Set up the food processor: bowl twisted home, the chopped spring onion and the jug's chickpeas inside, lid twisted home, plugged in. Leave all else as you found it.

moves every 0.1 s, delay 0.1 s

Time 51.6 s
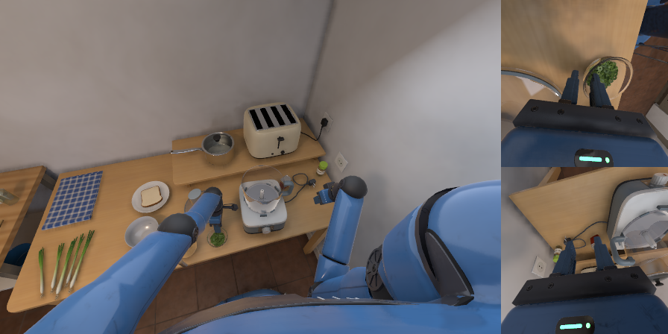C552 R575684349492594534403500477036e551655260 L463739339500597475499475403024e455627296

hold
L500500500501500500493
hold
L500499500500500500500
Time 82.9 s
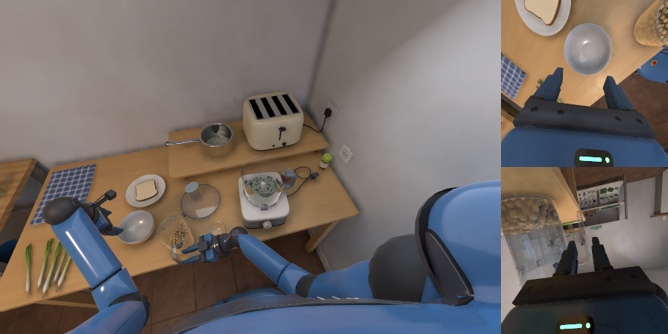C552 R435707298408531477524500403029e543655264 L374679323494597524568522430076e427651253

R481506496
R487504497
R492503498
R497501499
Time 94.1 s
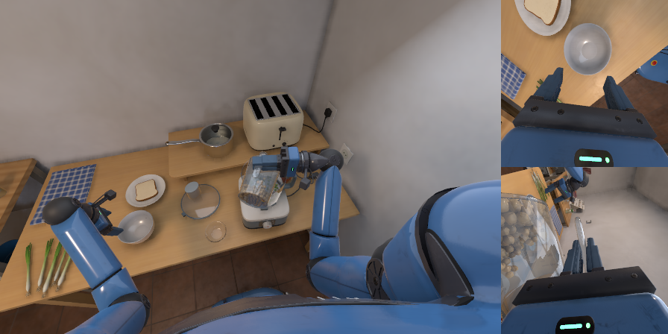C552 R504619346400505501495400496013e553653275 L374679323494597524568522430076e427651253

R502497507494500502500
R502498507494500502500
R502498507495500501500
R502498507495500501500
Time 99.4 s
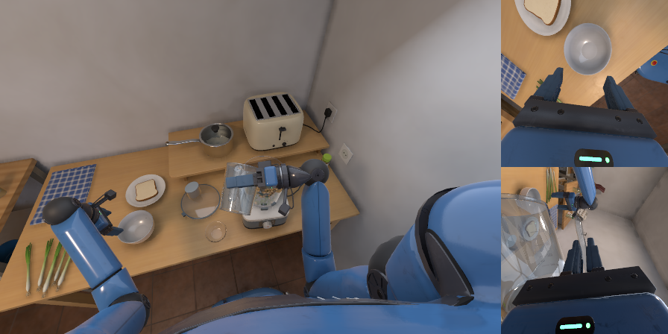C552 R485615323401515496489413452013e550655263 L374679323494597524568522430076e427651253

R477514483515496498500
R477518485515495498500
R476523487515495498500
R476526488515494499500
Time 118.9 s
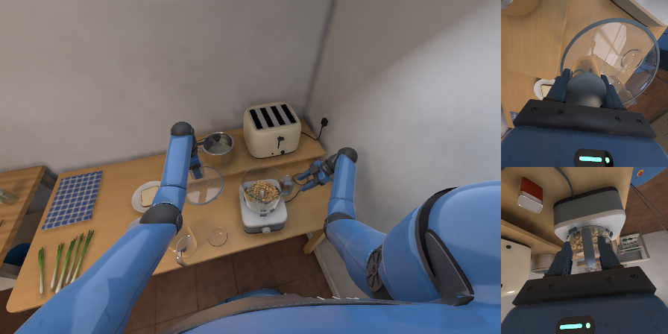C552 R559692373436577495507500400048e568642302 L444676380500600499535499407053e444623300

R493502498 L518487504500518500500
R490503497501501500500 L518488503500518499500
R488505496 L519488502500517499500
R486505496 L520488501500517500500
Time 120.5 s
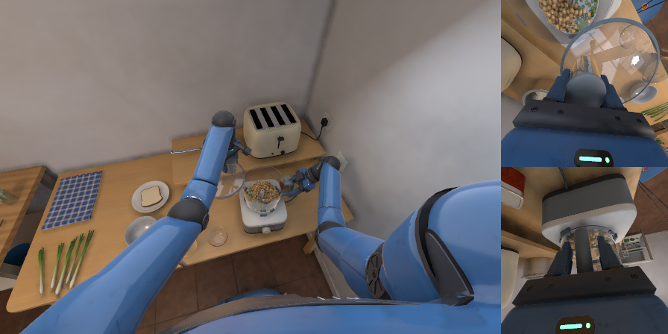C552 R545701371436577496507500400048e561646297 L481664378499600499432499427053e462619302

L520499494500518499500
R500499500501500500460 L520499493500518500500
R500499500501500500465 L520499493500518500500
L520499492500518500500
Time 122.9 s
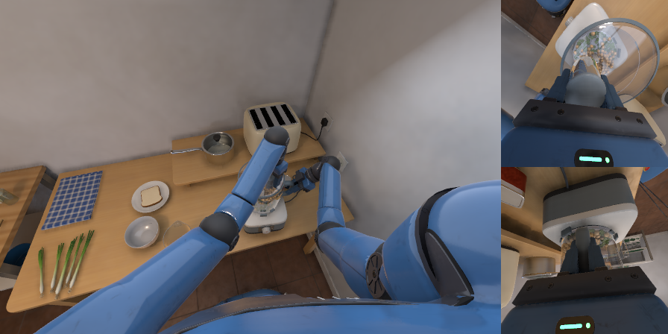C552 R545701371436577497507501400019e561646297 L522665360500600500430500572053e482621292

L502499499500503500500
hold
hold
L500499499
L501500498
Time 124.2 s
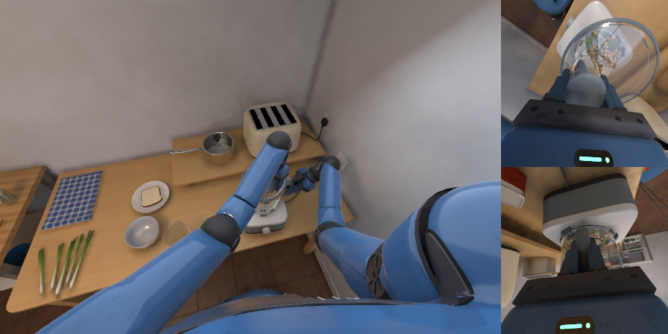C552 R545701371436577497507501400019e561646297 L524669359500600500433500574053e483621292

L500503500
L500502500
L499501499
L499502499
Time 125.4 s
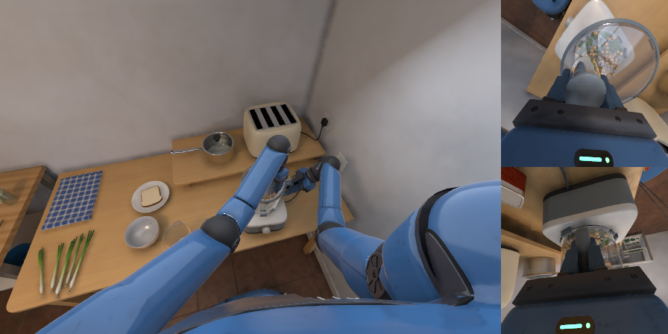C552 R545701371436577497507501400019e561646297 L524673360500600500433500574053e483621291

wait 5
L499499498500501499500
L499500498500502499500
L498501497500503499500
L497502496500506499500
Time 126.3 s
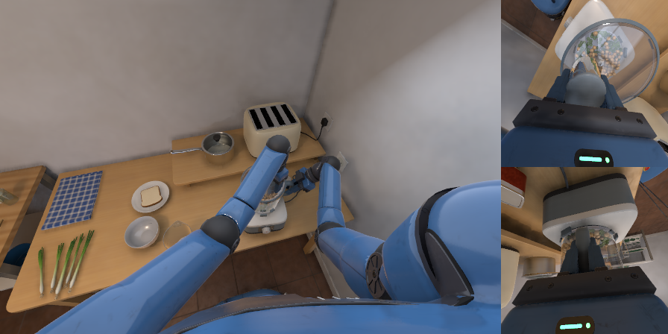C552 R545701371436577497507501400019e561646296 L524673359500600500434500576053e483622291

L497502496500507499500
L497502496500507499500
L496502496500508499500
L496502495500509499500
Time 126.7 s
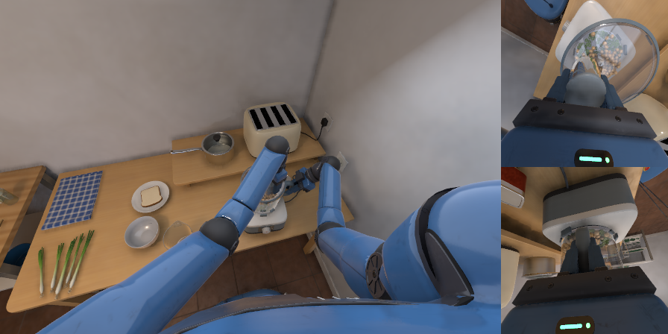C552 R545701371436577497507501400019e561646297 L523673359500600500443500582053e482623290

L496502495500510499500
L496502495500510499500
L495501495500510499500
L495502495500510499500
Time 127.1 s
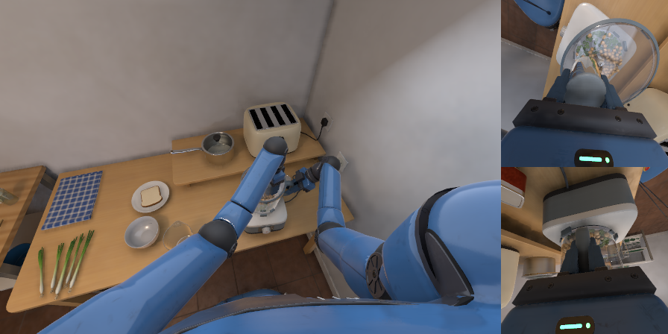C552 R545701371436577497507501400019e561646296 L521673358500600500455500589053e481625289

L496502495500509499500
L496502495500509499500
L495502495500510499500
L496502495500509499500
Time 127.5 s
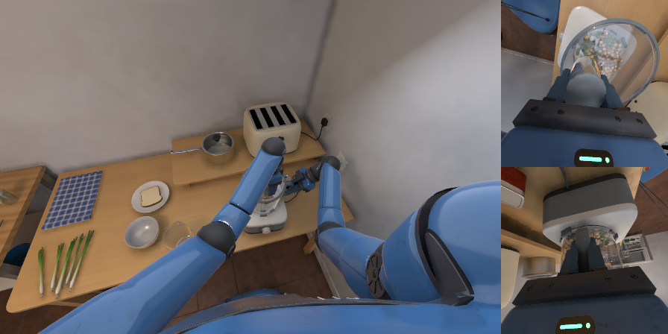C552 R545701371436577497507501400019e561646296 L519673357500600500467500594053e480626288

L496502495500508499500
L496502495500507499500
L495502495500509500500
R499499499 L499499499500500500500
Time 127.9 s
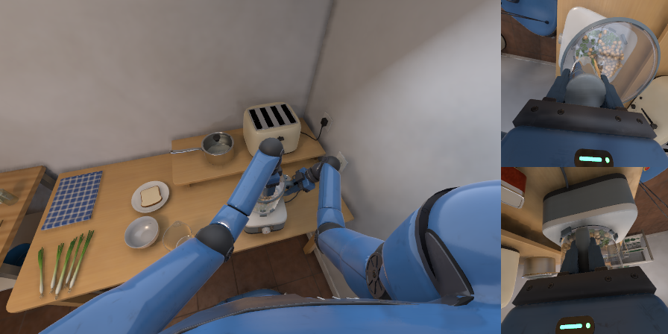C552 R544701371436577497506501400019e561646296 L519673357502600501474500596053e478627288

hold
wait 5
L498500499500500501500
L498501498500501501500
L497501498500502500500
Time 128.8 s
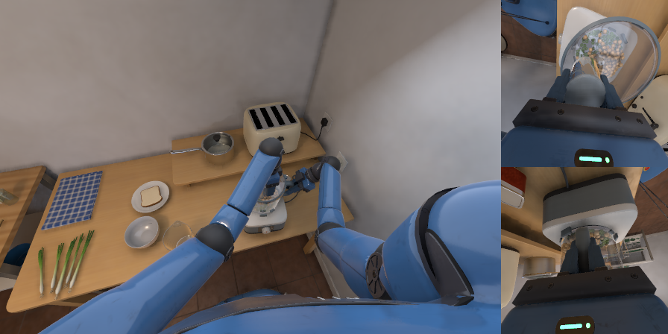C552 R545701371436577497506501400019e561646296 L519673357502600500474500597053e478627288

L497501498500503501500
L497501498500503501500
L497501498500504500500
L496502498500505501500
L496502498500506501500
hold
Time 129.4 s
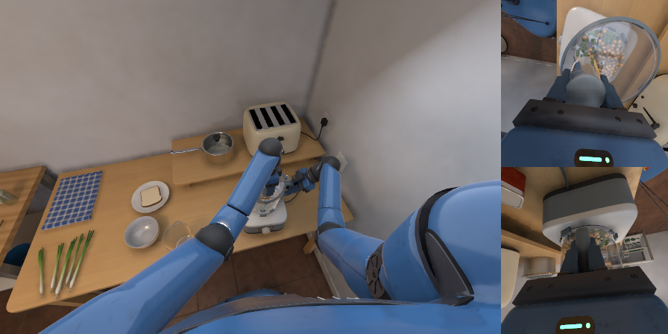C552 R544701371436577497506501400019e560646296 L518673357502600500475500597053e478627288

L496502498500506501500
hold
L496502498500506500500
hold
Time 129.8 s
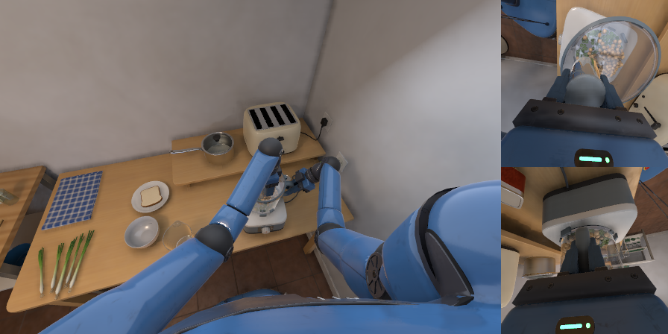C552 R544701371436576497506501400019e560646296 L518673357502600500477500597053e478627288

L495502498500506501500
hold
L495502498500506501500
hold
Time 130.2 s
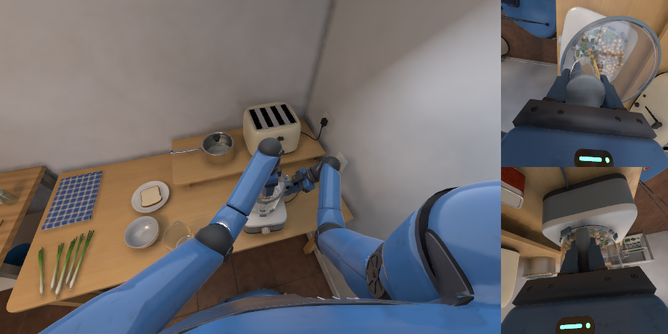C552 R544701371436576497506501400019e560646296 L518673357502600500478500598053e478628288

hold
L496502498500503501500
L497502499500502501500
L498502499500500501500
L498502499500499501500
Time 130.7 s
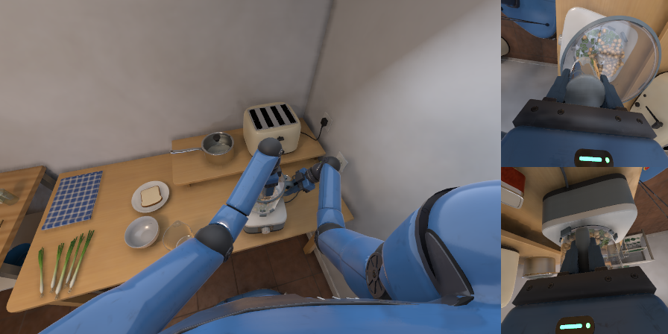C552 R544701371436576497506501400019e561646296 L518673357502600500479500598053e478628288

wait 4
L498501499
hold
L498500499
hold
hold
L498499499
L498499499500499501500
L498498499
L498497499
hold
L498496499
hold
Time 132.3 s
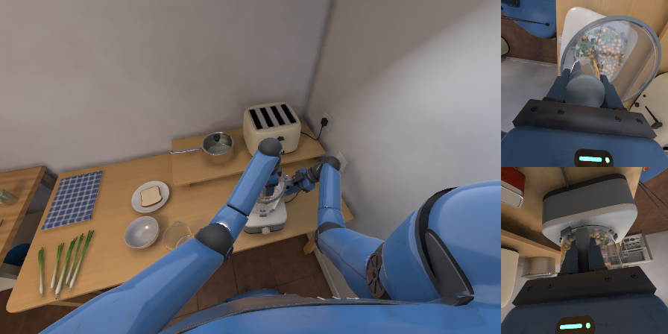C552 R544701370436576496507501400019e561646296 L518673357502600500478500598053e478628288

L498495499
hold
R499499499 L499499499500500500500
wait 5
R499499499500500500514 L498499499500499501514
R499499499500500500513 L498499499500499501511
hold
hold
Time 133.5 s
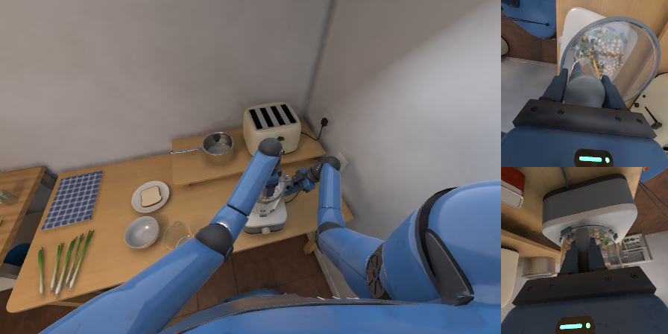C552 R545701370436576496507501400019e561646296 L518673357502600500478500597066e478627288

hold
hold
R500500500500500500506 L501500500500500500510
hold
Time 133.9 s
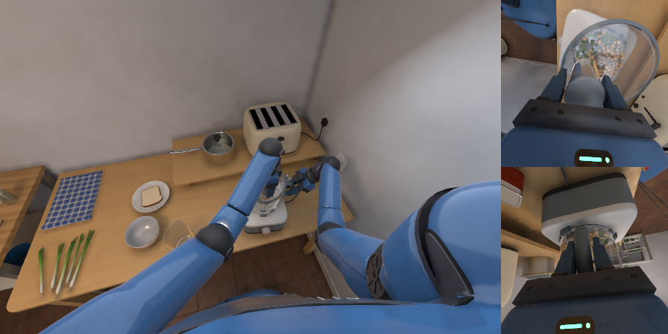C552 R545701371436576496507501400032e561646296 L518673357501600500477500597064e479627288

hold
hold
hold
hold
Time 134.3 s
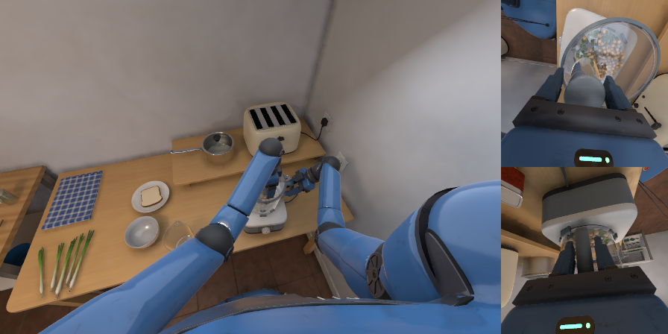C552 R544701370436576496507501400038e561646296 L518673357501600500477500597074e479627288

R501499500 L499499500500500500504
R503497500
R506494500
R513488501 L496499498501500500500
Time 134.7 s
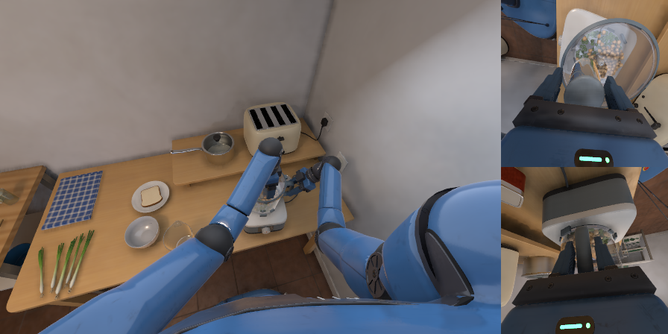C552 R545700371436576496507501400038e561646296 L518673357501600500477500597078e479627288

R519483501 L490497497502500499500
R522479502500499498500 L481494496503500498500
R524477504501499497500 L472490495505500497500
R524478511502497494500 L466484495508500497500
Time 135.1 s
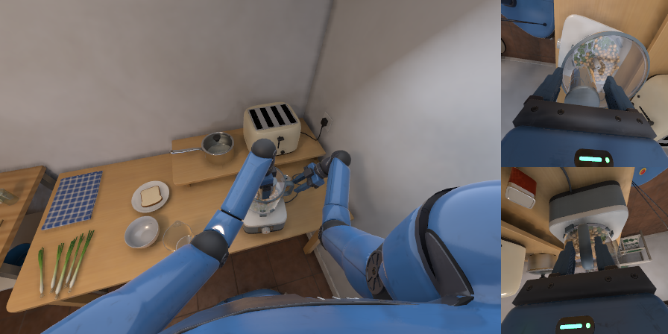C552 R554693371437578496507501400038e564645298 L512671356504600504477497597078e475631285

R524481517502496491500 L464478498510499497500
R522484520502496490500 L467472502512498498500
R521487521502495489500 L470467506514498499500
R521487522502495489500 L472465507514498500500
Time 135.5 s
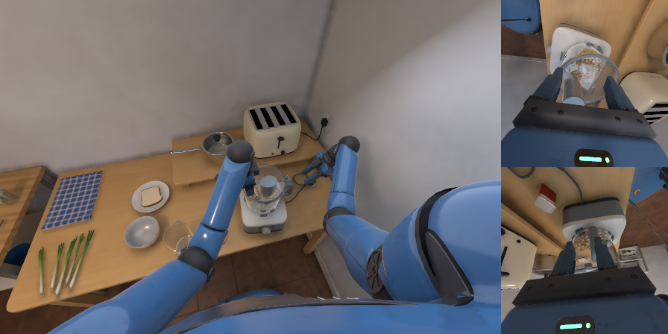C552 R565685379448585496513503401038e568640305 L497660355508597521475481595078e467640278

R521486521502495489500 L472465508514497500500
R520486521503495489500 L473464508514497499500
R520485521503496489500 L473463507515497499500
R520484522503496489500 L473464508515497500500
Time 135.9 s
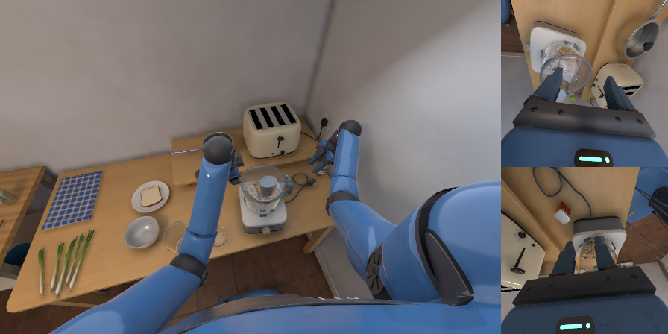C552 R574679389463593495521504402038e569632315 L485644359508590543471461587078e461642276

R521484522503495489500 L472464509515497500500
R521485521502495489500 L472464509515498499500
R521485521502496488500 L472464508514498499500
R520485521503496488500 L472462508514497499500
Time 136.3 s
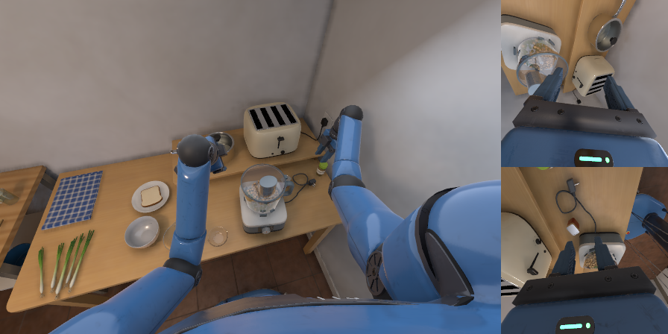C552 R583672398479598496529503404038e571624323 L472628363507578562467443575078e457643275

R520485521503495489500 L472462507515497499500
R518486520503496491500 L474466506514497500500
R516487517502497492500 L478471505511498500500
R512491511501497494500 L485479503508499499500
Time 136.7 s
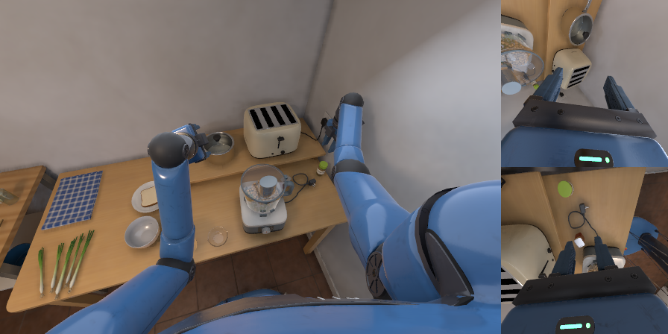C552 R592666407495600499535501406038e572614330 L461613366505563577464429560078e453643277

R508494507501498496500 L491488502505499499500
L496495501502499500500
hold
hold
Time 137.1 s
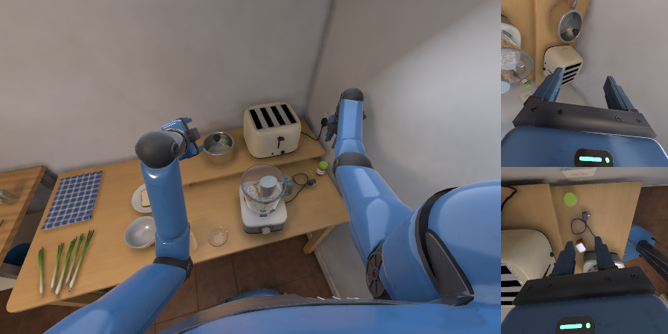C552 R595663410500600500538500407038e572610333 L457608366504558581462426555078e451642278

R500500500
hold
hold
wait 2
R500500499
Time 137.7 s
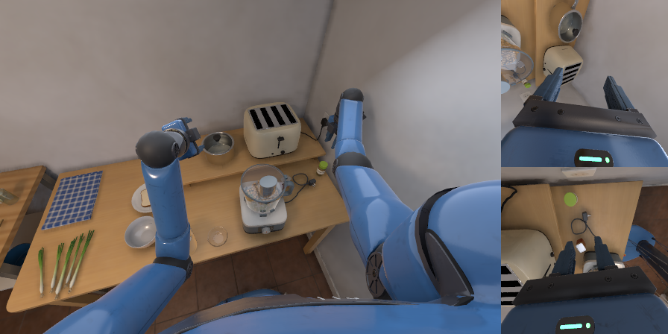C552 R594664410500600500538500407038e572610333 L457608366504558581462426555078e451642278

L500501499
hold
R500499499
L500499500
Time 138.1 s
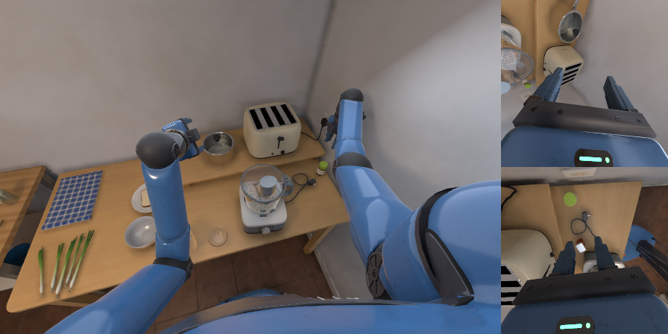C552 R594664410500600500538500407038e572610333 L457608366504558581462426555078e451642277

hold
R500501500 L500501500
R500504500e500506499 L500504500e500505499
R500508500e500511499 L500508500e500510500
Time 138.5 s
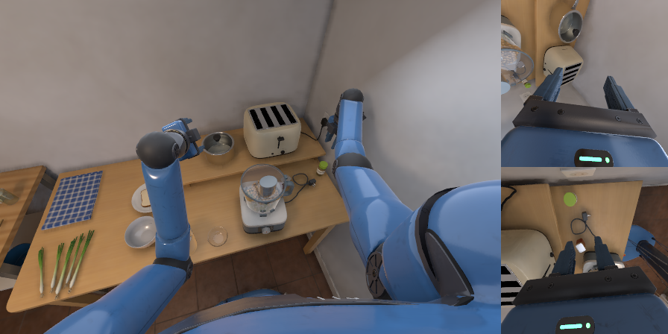C552 R594664410500600500538500407038e572610333 L457609366504558581462426555078e451642277

R500513500e500515500 L500513500e500514500
R500517500e500518500 L500517500e500518500
R500521500e500521499 L500521500e500521498
R500524500e500522499 L500524500e499523496
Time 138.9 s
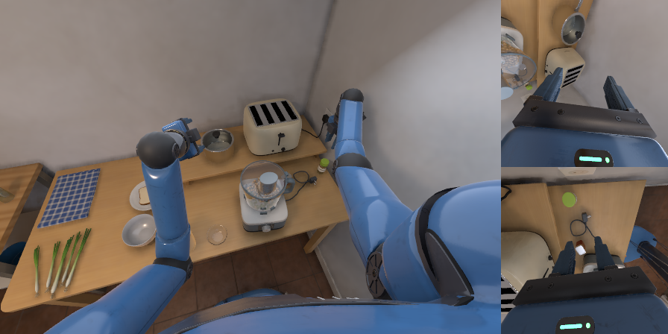C552 R594664410500600500538500407038e572609333 L457609366504558581462426555078e451641277

R500525500e500522499 L500525500e499523495
R500522499e500521500 L500522499e500522498
R500521500e500521500 L500520499e500521499
R500520500e500521500 L500520499e500521499
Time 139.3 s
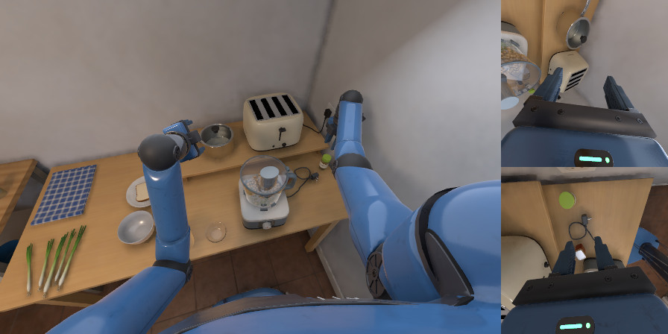C552 R594665410500600500538500407038e572609333 L457610366504558581462426555078e451642276

R500519500e500521500 L500519500e500520500
R500519500e500521499 L500520500e500520500
R500521500e500521499 L500521500e500521499
R500520500e500521500 L499520500e500521500
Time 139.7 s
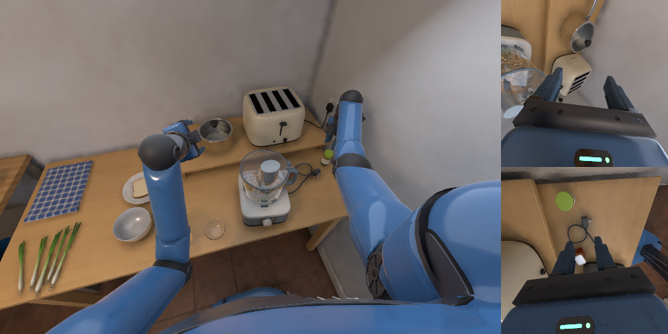C552 R594665410500600500538501407038e572609333 L457610366504558581462426555078e451642276

R500520500e500522500 L499520499e500521500
R500520500e500522499 L500521499e500521499
R500520499e500522499 L500519500e500520500
R500520499e500521499 L500519500e500520500
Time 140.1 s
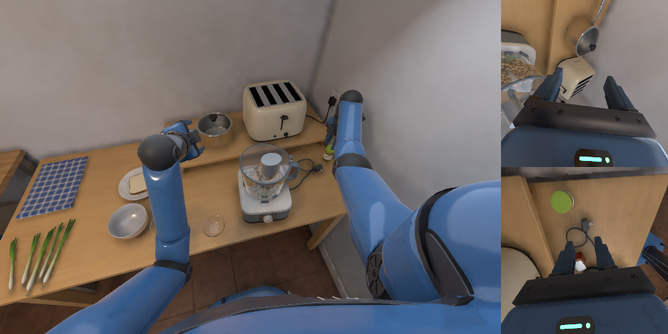C552 R594665410500600500538501407038e572609333 L457610366504558581462426555078e451642276

R500520500e500521500 L500521500e500521499
R500520500e500521500 L500521500e500521499
R500520500e500521500 L500520499e500521500
R500521500e500522500 L500520499e500521500
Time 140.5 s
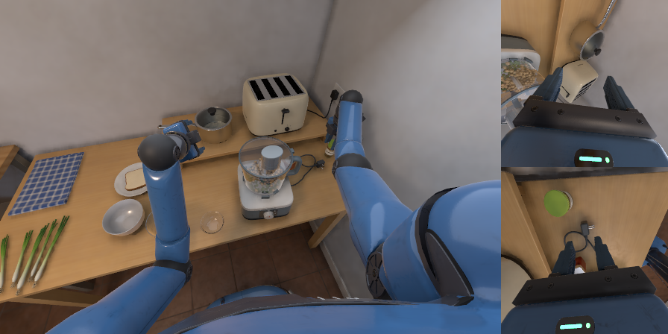C552 R594665410500600500538500407038e572610333 L457610366504558581462426555078e451642276

R500520500e500522500 L500520500e500521500
R500520500e500522500 L500521500e500521499
R500520500e500522500 L500520500e500521499
R500521500e500522500 L500520500e500521500
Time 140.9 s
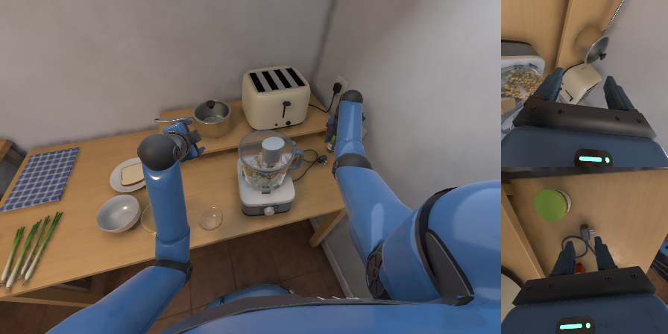C552 R594665410500600500538501407038e572609333 L457610366504558581462426555078e451642276

R500519500e500522500 L500518500e500520501
R500515500e500521500 L500515499e500519504
R500510499e500516500 L500510499e500514503
R500506499 L500506500
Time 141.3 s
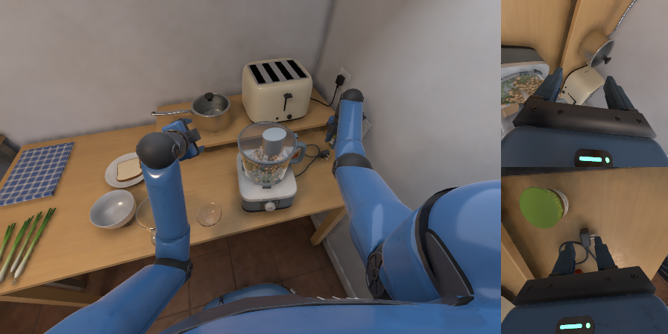C552 R594664410500600500538500407038e572609333 L457608366504558581462426555078e451642277

R500502500
hold
hold
hold
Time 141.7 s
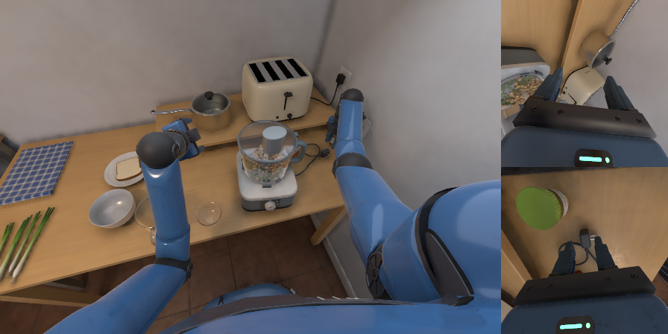C552 R594664410500600500538500407038e572610333 L457609366504558581462426555078e451642278

hold
R500502499
R501503499500501500500
R502504500
R502504500
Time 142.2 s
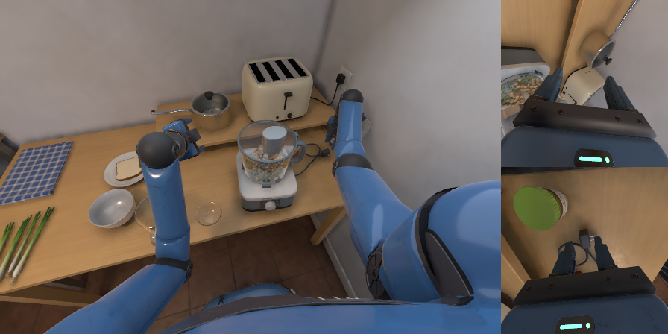C552 R595665410500600500537500407038e572611333 L457609366504558581462426555078e451643277

R502505499501501500500
R502505499
R502505500500501500500
R502505500
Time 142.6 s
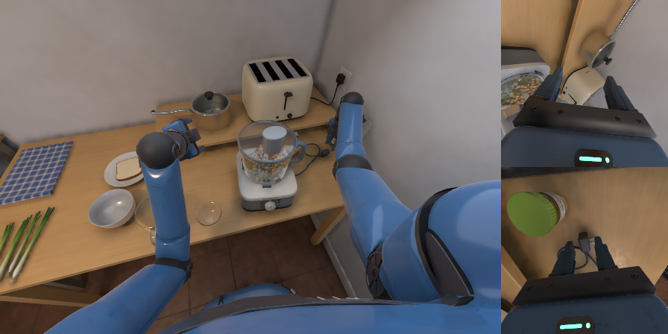C552 R596667409500600501536501407038e573611332 L457609366504558581462426555078e451643277

R502505500500501500500
R501505499
R501505499
R501505499500501500500
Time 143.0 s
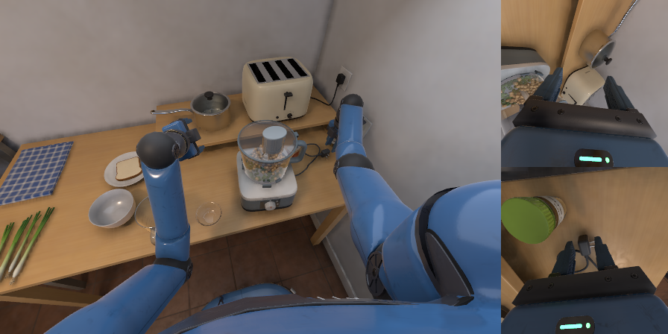C552 R596669409500600501535501406038e573611333 L457609366504558581462426555078e451643277

R502505500
R502505500
R501505499
R500505499
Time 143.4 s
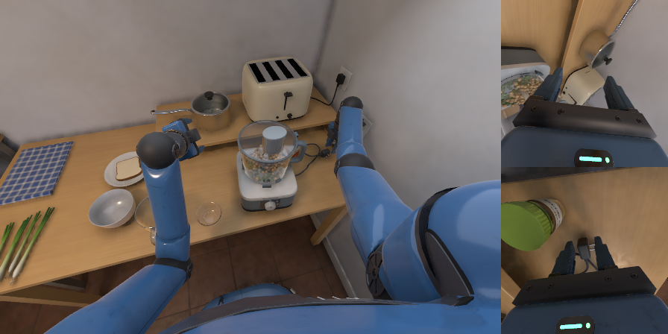C552 R597672409500600501534501406038e573610333 L457609366504558581462426555078e451643277

R500506499
R500505500
R500505500
R500505500
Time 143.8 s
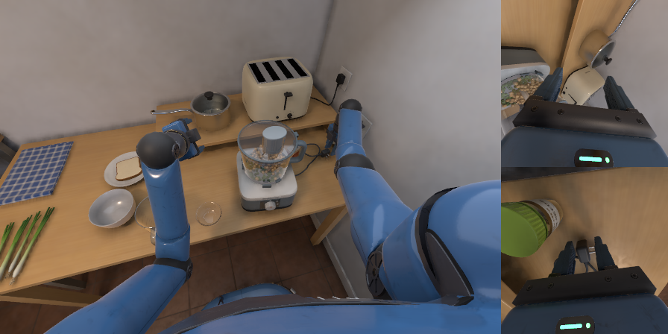C552 R597674409500600501534501406038e573610333 L457609366504558581462426555078e451643277

R500506499
R501505500
R501505500
R500505500
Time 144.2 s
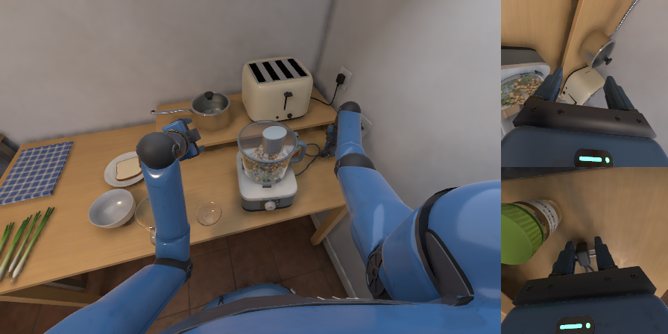C552 R597677409500600501534501406038e574610333 L457609366504558581462426555078e451643277

R500505500
R500505500
R501504500
R501502500
